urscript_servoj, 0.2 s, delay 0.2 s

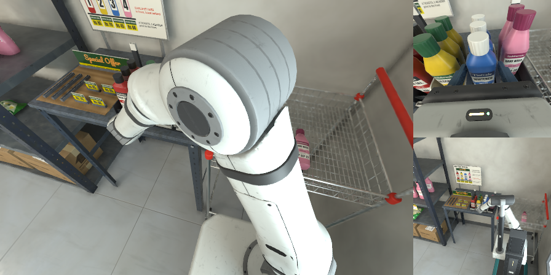R joints -69 25 113 -90 60 134, 443 446 975, 93 0 -37, 0 -100 0, 72. Torso joints 389. Base. Camera -4 170 1413, 59 16 -79, 27 -96 0
servoj([-1.1967, 0.4358, 1.9710, -1.5760, 1.0485, 2.3403])
rq_move(89)
set_torso([0.389])
set_base([0.000, 0.000, 0.0000])

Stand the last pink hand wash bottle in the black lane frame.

servoj([-1.2253, 0.4167, 1.9828, -1.5505, 1.0677, 2.3319])
